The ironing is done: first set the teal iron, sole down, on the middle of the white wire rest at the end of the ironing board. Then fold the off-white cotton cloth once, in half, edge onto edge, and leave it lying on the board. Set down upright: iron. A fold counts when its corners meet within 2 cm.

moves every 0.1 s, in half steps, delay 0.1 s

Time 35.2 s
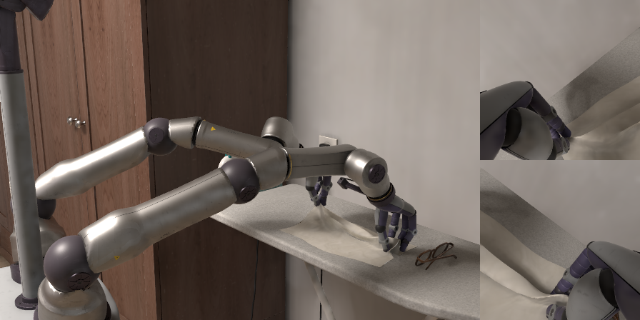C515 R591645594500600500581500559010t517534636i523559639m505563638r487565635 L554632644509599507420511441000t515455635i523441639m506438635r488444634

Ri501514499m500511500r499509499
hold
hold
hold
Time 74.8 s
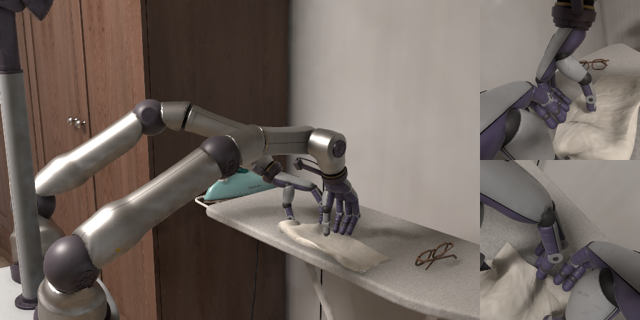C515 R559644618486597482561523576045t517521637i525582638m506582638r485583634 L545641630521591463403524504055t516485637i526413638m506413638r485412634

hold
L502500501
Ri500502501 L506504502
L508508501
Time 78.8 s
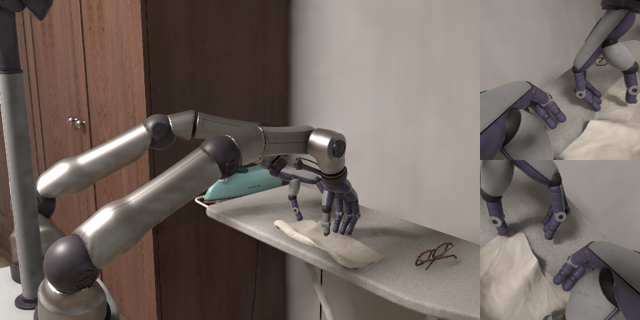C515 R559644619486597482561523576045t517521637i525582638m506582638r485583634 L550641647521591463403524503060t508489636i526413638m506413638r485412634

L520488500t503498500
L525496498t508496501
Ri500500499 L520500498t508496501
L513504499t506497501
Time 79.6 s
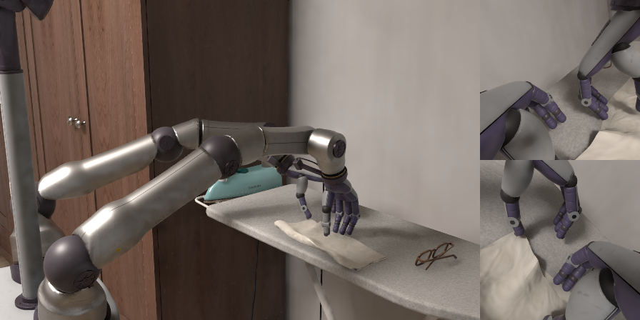C515 R559644619486597482561523576045t517521637i525582638m506582638r485583634 L556640647521591463403524503055t516485637i526413638m505413638r485412634

L506502502
L513504506
Ri500499501m500501501 L513510506
L507512503
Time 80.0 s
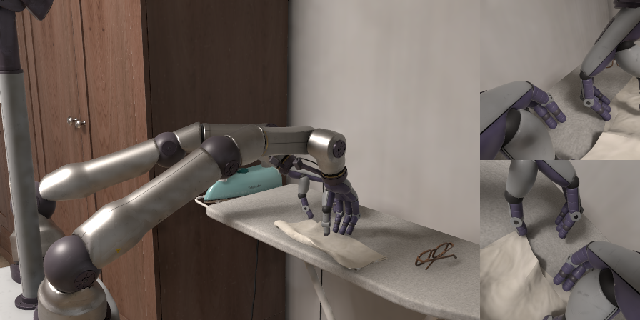C515 R559644619486597482561523576045t517521637i525582638m506582638r485583634 L557641648521591463403524504055t517485637i526413638m505413638r485412634

L504510502
L502506501
hold
Lt499500500
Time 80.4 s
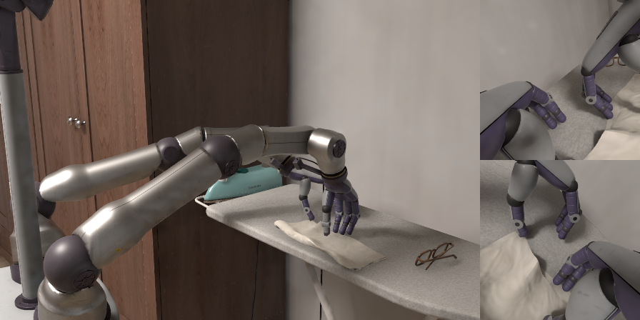C515 R559644619486597482561523576045t517521637i525582638m505582638r485583634 L558642648521591463403524503055t517485637i526413638m506413638r485412634

L498504499
L493504497
Ri500499499 L488504497
L487504499t499502500
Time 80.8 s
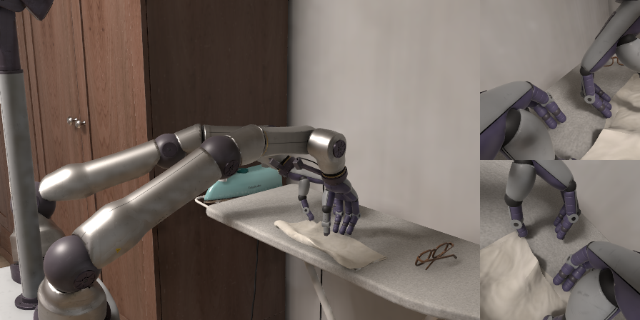C515 R559644619486597482561523576045t517521637i525582638m506582638r485583634 L557642648521591463403524503053t517482637i526413638m506413638r485412634

L486504498
L486504498t499504501
Ri500501500 L490506498t499505501
Lt499506501
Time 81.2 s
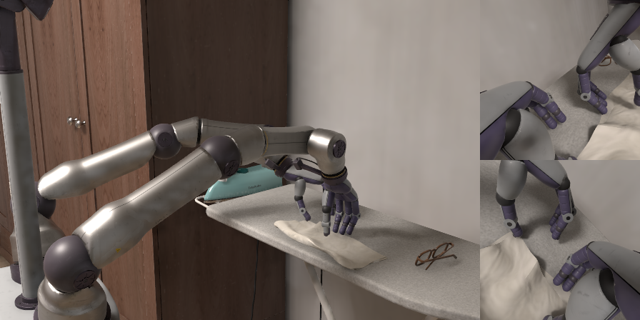C515 R559644619486597482561523576045t517521637i525581637m506582638r485583634 L554642648521590463403524503051t517481637i526413638m505413638r485412634

Lt498508500
Lt498509500
L498506499t498509500
Lt498510500
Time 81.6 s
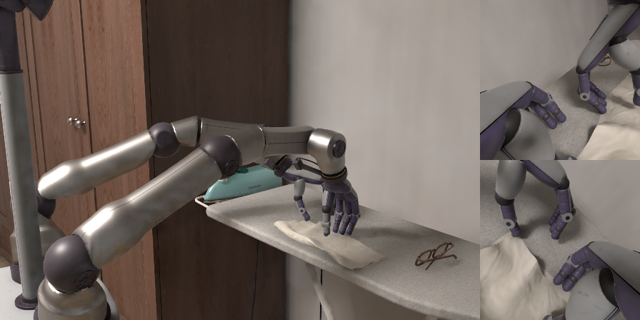C515 R559644619486597482561523576045t517521637i525582637m506582638r485583634 L554642648521590463403524503052t517482637i526413638m505413638r485412634

hold
Lt498510500
R497504497i500500501 L501502498
R497496497 L501494498t498510500
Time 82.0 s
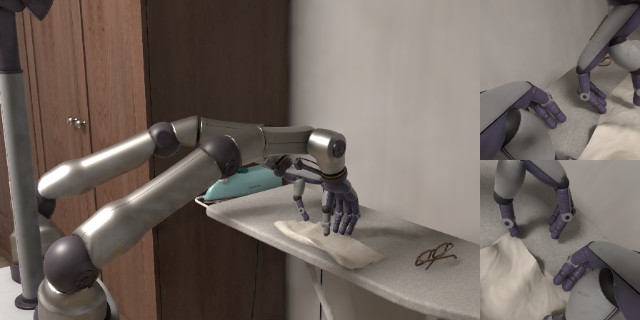C515 R559644618486597482561523576045t517521637i525582638m506583638r485583634 L554642648521591463403524503055t516485637i526413638m506413638r485412634

R499482497 L498482499
R500462500 L500468500
R502450490500500500500m500499499 L494458499t501496500
R506448470503502497500 L483456499500498500500t501493500
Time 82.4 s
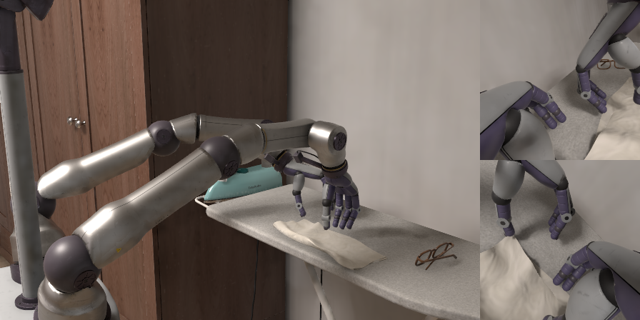C515 R559637618485597481561524576045t517521637i525582638m505583638r485583634 L553636648521591463403524503062t515492637i526413638m505413638r485412634

R510450448507502494500 L468458499503496499500t501493500
R514458428510504491500 L455462498504494500500
R518468414511504490500 L444468498504492500500
R519470406511504490500 L438472497504492502500
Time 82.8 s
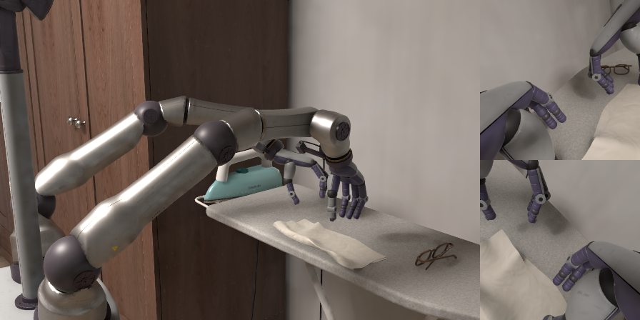C515 R563628603491599488564515575045t517521637i525582638m506582638r485583634 L544628647523591466403525499056t516485637i526413638m505413638r485412634

R520472400513504490500 L435472500506494502500
R520474400514504489500 L437474499506494501500
R520474400514504489500 L435474498506494501500
R521472402512504488500 L436474496504494502500
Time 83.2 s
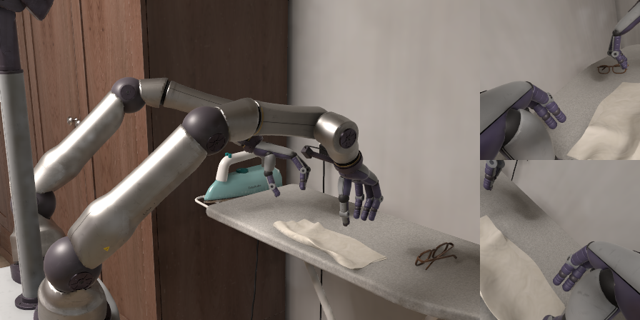C515 R567622582499600499567502574045t517521637i525582638m506582638r485583634 L530622647525592471403525495056t516485637i526413638m506413638r485412634

R521474400511504490500 L438474497504492502500
R519476406511504490500 L440476498506492502500
R515482421510504491500 L449480497506494502500
R511484439508502492500 L461484499
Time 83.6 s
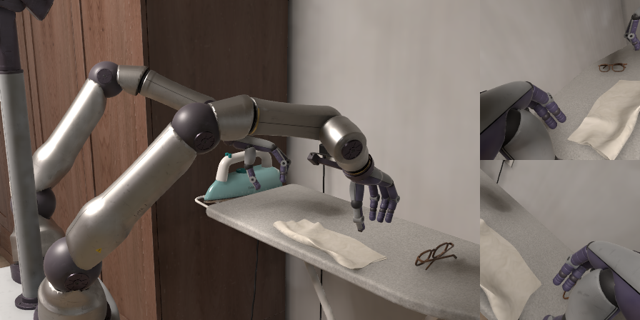C515 R571617562507599507569490572045t517521637i525582638m505582638r485583634 L517617647526593476403524490055t516485637i526413638m505413638r485412634

R508492466 L480492500502498501500
R505496485 L491496500
R502500496500502500500
hold
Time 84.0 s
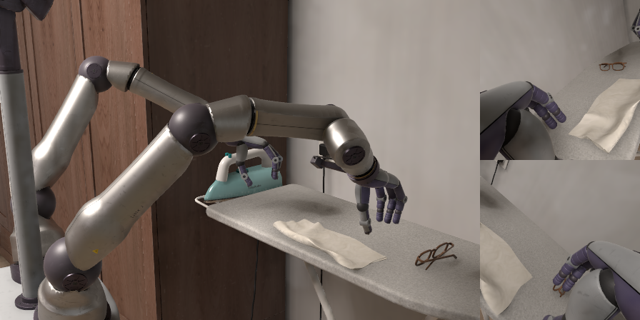C515 R573616558509599509569488571045t517521637i525582638m505582638r485583634 L514616647526594477403524489055t516485637i526413638m506413638r485412634

hold
hold
hold
hold
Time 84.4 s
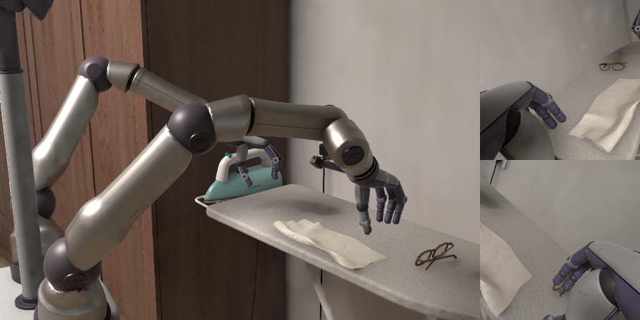C515 R573616558509599509569488571045t517521637i525582638m506582638r485583634 L514616647526594477403524489055t516485637i526413638m506413638r485412634

hold
hold
hold
hold
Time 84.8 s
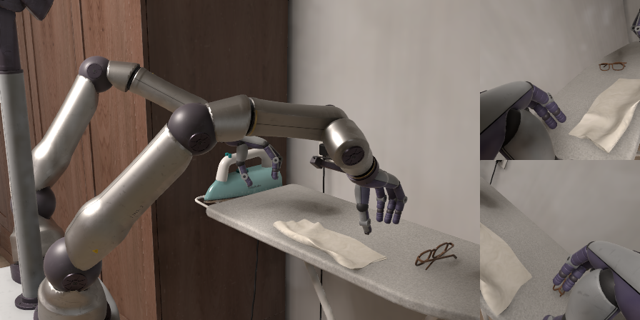C515 R573616558509599509569488571045t517521637i525582638m506582638r485583634 L514616647526594477403524490055t516485637i526413638m506413638r485412634

hold
hold
hold
hold
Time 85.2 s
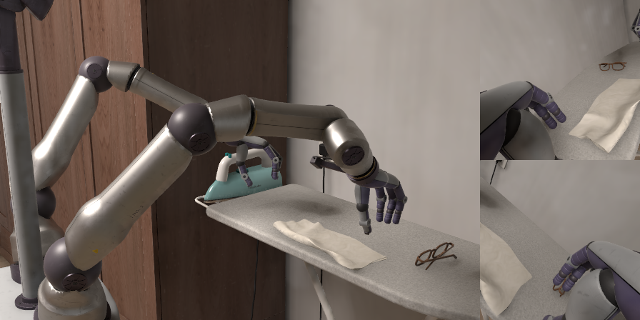C515 R573616558509599509569488571045t517521637i525582638m505582638r485583634 L514616647526594477403524490055t516485637i526413638m505413638r485412634

hold
hold
hold
hold
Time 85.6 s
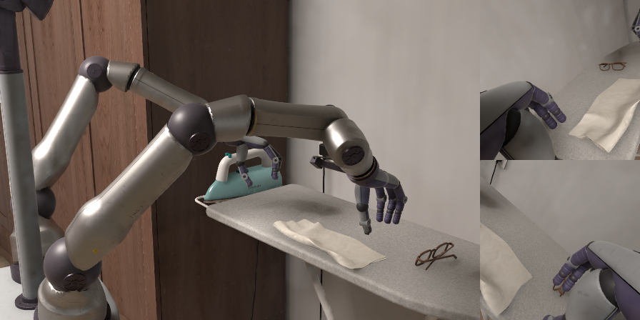C515 R573616558509599509569488571045t517521637i525582638m505582638r485583634 L514616647526594477403524490055t516485637i526413638m506413638r485412634

done
